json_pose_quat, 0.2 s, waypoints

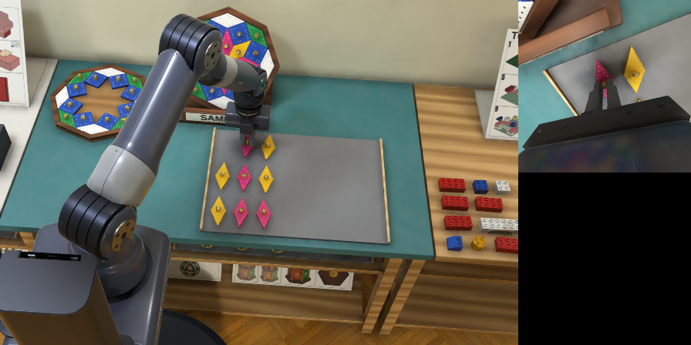R 524 -252 35, 0 0 -100, -6 -100 0, 11. Base. Camera -560 -291 1296, 61 0 -79, 5 -100 4
{"arm": {"position": [0.524, -0.252, 0.035], "rotation": [0.000, 1.000, -0.029, -0.001], "gripper": 0.011}, "base": [0.000, 0.000, 0.000]}

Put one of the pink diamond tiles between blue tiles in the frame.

{"arm": {"position": [0.523, -0.245, 0.054], "rotation": [0.000, 1.000, -0.029, 0.000], "gripper": 0.000}}
